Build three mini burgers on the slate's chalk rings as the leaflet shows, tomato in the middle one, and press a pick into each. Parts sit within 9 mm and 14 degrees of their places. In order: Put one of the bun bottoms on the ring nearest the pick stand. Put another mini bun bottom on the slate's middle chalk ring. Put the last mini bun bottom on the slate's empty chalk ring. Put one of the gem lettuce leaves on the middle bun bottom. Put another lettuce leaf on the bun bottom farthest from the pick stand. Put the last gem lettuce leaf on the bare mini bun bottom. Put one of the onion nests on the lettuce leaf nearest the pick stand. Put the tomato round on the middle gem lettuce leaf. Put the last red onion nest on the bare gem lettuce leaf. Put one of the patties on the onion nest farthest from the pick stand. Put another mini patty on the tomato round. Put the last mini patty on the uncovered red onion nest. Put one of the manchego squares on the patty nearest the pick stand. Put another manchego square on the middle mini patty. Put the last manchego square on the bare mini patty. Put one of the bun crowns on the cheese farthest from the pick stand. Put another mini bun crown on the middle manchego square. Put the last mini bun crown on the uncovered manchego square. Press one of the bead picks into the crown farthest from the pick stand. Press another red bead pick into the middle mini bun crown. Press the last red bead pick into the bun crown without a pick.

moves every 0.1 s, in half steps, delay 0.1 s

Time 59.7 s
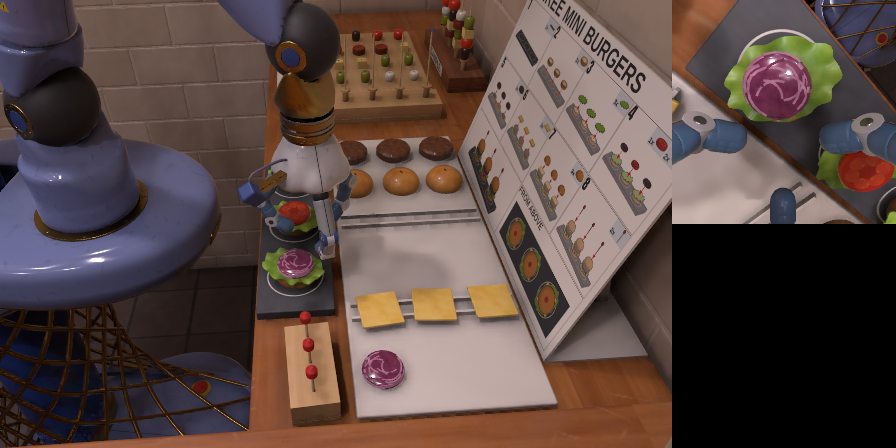C541 R492625386500600501471499596051t500466635i529517635m471516635e431512404

R543506405499536499500
R546506405499536499500t500500501
R545506403499536499500
R543506407497536500500
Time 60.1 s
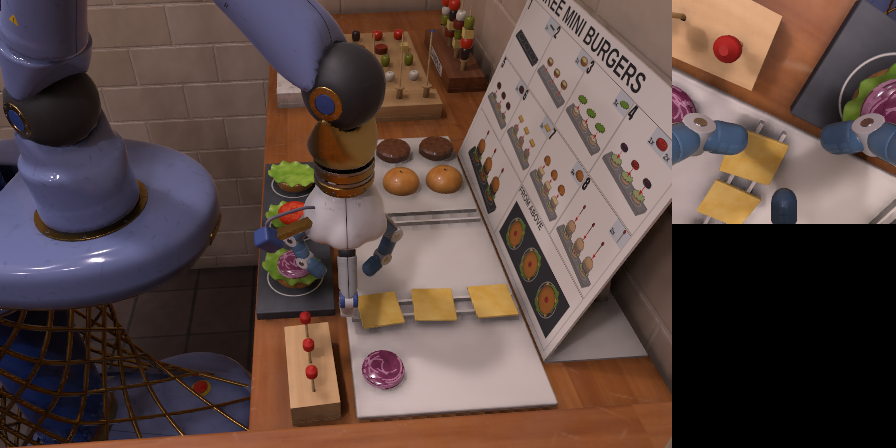C541 R502626365500600501498499600051t500466634i529517635m471517635e442518394

R538504420497530500500
R530504435499524499500
R518502463499514499500
hold
